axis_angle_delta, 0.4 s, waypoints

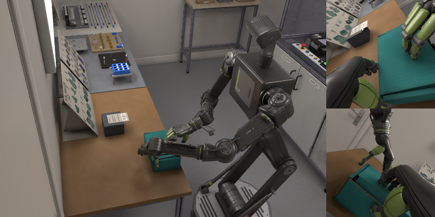R 450 21 81, 47 8 -88, 87 14 48, 52, tips 15 16 124, 21 82 126, 4 82 125, -13 79 122, -27 81 109. L 574 62 67, -13 -4 -99, -24 97 -1, 92, tips 15 6 124, 20 -102 125, 4 -100 125, -13 -101 122, -28 -101 104. Base. Camera 908 1225 1278, -25 -76 -60, -96 28 4

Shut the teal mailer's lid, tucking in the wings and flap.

right position: 0.2 0.0 -0.6; rotation: -0.15 0.99 0.01 6.1; gripper: 3.4; thumb: 0.0 0.5 0.0; index: 0.0 -0.5 0.0; middle: 0.0 -0.5 0.0; ring: 0.0 -0.4 0.0; little: 0.0 -0.4 0.0
left position: -0.2 0.0 -0.1; rotation: 0.26 0.51 -0.82 0.3; gripper: 9.1; thumb: 0.0 0.0 0.0; index: 0.2 0.2 0.0; middle: 0.0 0.0 0.0; ring: 0.0 0.0 0.0; little: 0.0 0.0 0.0
base: 0.0 0.0 0.0
